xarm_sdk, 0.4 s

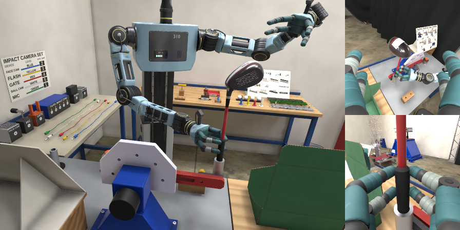R 626 58 1121, 94 35 0, 35 -94 -1, 15, tips 19 -15 129, 19 15 130, -19 16 130, -19 -15 130. L 543 305 1487, 39 -87 -30, -87 -45 20, 112, tips 18 66 131, 19 -66 131, -19 -66 131, -19 66 131. Base. Camera 1215 -306 1513, -88 28 -39, 28 96 4
right.set_servo_cartesian([626.3, 57.7, 1120.7, -93.9, -89.2, -65.7])
right.set_gripper_position(112)
right.move_thumb(18.9, -15.5, 129.4)
right.move_index(18.6, 15.4, 130.1)
right.move_middle(-18.6, 15.8, 130.0)
right.move_ring(-18.6, -15.0, 129.6)
left.set_servo_cartesian([542.5, 304.7, 1487.5, 146.5, -69.0, -30.7])
left.set_gripper_position(850)
left.move_thumb(18.5, 65.8, 130.9)
left.move_index(18.6, -66.4, 130.9)
left.move_middle(-18.6, -65.7, 131.0)
left.move_ring(-18.6, 66.1, 130.8)
base.move(0.0, 0.0, 0.0)

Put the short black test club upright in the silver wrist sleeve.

right.set_servo_cartesian([627.4, 58.1, 1107.7, -95.1, -88.9, -64.4])
right.set_gripper_position(0)
right.move_thumb(19.2, 8.6, 117.4)
right.move_index(17.6, -23.6, 103.1)
right.move_middle(-19.6, -24.2, 102.0)
right.move_ring(-19.6, 22.9, 102.8)
left.set_servo_cartesian([542.1, 304.8, 1487.5, 146.8, -69.1, -31.0])
left.move_thumb(18.5, 66.0, 130.8)
left.move_index(18.6, -65.9, 130.4)
left.move_middle(-18.6, -66.5, 131.0)
base.move(0.0, -0.1, 0.0)
